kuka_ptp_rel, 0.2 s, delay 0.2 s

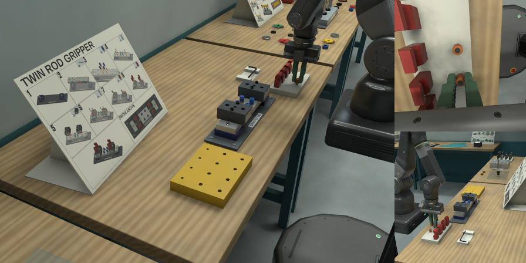R joints 8 31 125 0 24 81, 325 -105 44, 0 0 -100, -100 -1 0, 13. Torso joints 501. Base. Camera 53 1173 616, 39 -75 -53, -88 -47 1

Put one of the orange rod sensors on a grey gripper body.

PTP_REL {A1 -8.74, A2 -4.40, A3 -1.26, A4 0.01, A5 5.64, A6 8.74}
GRIP(0.4)
